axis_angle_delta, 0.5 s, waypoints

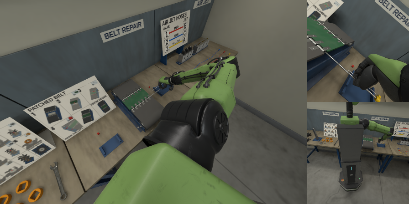R 357 -588 112, 13 -7 -99, 98 -12 14, 0, tips 17 37 124, 24 53 125, 9 51 125, -10 43 56. Base. Head -56 56. Camera 90 -60 767, 31 -46 -83, -83 -56 0

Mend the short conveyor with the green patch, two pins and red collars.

position: 0.5 1.9 0.1; rotation: 0.33 0.88 0.34 0.8; thumb: 0.2 2.1 -0.8; index: -0.2 -0.7 -0.3; middle: -0.4 -1.3 -0.8; ring: 0.0 0.0 0.0
base: 0.0 0.0 0.0
